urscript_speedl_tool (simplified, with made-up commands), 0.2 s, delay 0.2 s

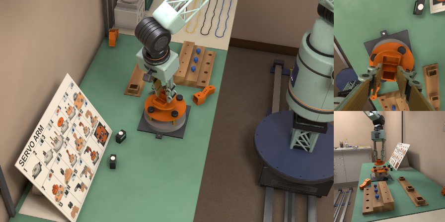R 34 1173 1271, 13 95 27, -81 -5 59, 37. Base. Camera 1339, 3 71 71, 100 -4 0

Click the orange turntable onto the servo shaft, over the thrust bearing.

speedl(in_tool([-0.025, 0.012, 0.032, -0.18, -0.17, -0.65]), a=5)
rq_move(218)
set_base([0.000, 0.000, 0.00])
